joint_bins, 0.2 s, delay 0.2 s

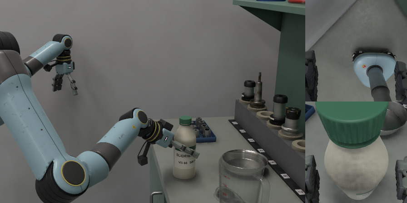R joints -6 41 113 7 -55 43, 514 -471 93, 78 -28 -56, -34 -94 0, 104. L joints 53 0 62 0 -114 0, 615 241 134, 0 0 -100, 0 -100 0, 104. Torso joints 544. Camera -439 -1082 599, 75 59 -29, 62 -79 0

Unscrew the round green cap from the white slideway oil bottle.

128 127 128 128 128 127 255 128 128 127 128 128 128 255 128
